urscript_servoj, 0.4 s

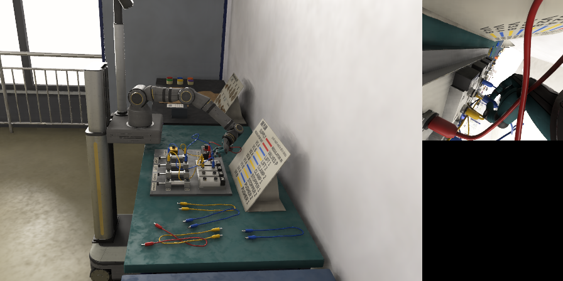R joints 11 78 -13 49 124 -92 -125, 435 -306 94, -89 -27 -37, 26 -96 10, 1, tips 14 28 91, 15 46 93, 6 38 52. Torso joints 593. Base. Camera 267 -1864 832, 9 92 -39, 100 -8 6
servoj([0.1844, 1.3549, -0.2331, 0.8575, 2.1668, -1.5975, -2.1815])
rq_move(250)
set_thumb([0.014, 0.028, 0.091])
set_index([0.015, 0.046, 0.093])
set_middle([0.006, 0.038, 0.052])
set_torso([0.593])
set_base([0.000, 0.000, 0.0000])

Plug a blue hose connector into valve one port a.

servoj([0.2043, 1.4890, -0.2354, 0.6574, 2.1466, -1.6994, -2.3426])
rq_move(255)
set_thumb([0.015, 0.038, 0.086])
set_index([0.018, 0.036, 0.086])
